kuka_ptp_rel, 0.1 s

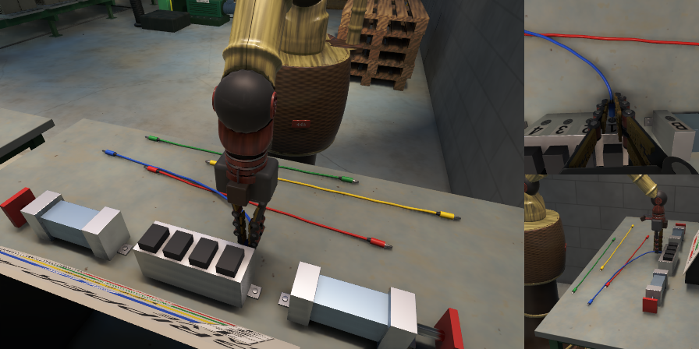R joints 14 45 20 71 0 44 5, 708 -169 57, -1 0 -100, 33 94 0, 12. Torso joints 307. Camera 1090 -160 518, -78 3 -63, 3 100 2

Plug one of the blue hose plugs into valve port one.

PTP_REL {A1 0.02, A2 0.35, A3 -0.21, A4 -0.46, A5 -0.01, A6 0.33, A7 -0.01}
GRIP(0.0)
